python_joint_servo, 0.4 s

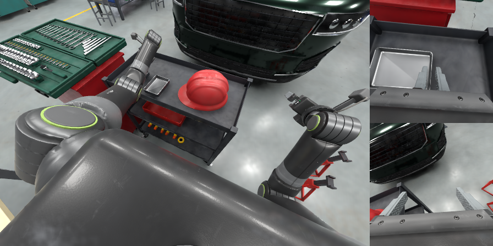R joints 23 6 131 -4 -94 25, 571 -238 936, 86 -7 -51, -22 -95 -23, 110. L joints 46 34 55 -9 -97 75, 628 577 823, 0 61 -80, 100 0 0, 17. Torso joints 608. Camera 116 31 1303, 45 22 -86, 44 -90 0
right.servo_j([0.404, 0.096, 2.278, -0.069, -1.645, 0.433])
right.gripper.move(0.110)
left.servo_j([0.805, 0.593, 0.957, -0.156, -1.693, 1.307])
left.gripper.move(0.017)
torso.move(0.608)

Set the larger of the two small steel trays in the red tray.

right.servo_j([0.403, 0.096, 2.279, -0.069, -1.644, 0.433])
left.servo_j([0.792, 0.566, 0.870, -0.173, -1.604, 1.349])
